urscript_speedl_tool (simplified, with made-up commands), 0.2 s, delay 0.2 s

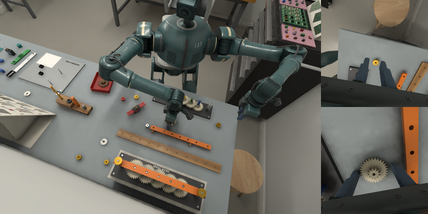R 97 772 370, 0 100 0, -33 0 -94, 77. L 412 652 346, 0 100 0, -33 0 -95, 26. Base. Camera 785, 5 86 50, 100 -5 0

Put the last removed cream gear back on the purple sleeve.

right: speedl(in_tool([0.000, 0.000, 0.000, 0.00, 0.00, 0.00]), a=5)
right: rq_move(143)
left: speedl(in_tool([0.000, 0.000, 0.000, 0.00, 0.00, 0.00]), a=5)
left: rq_move(195)
set_base([0.000, 0.000, 0.00])
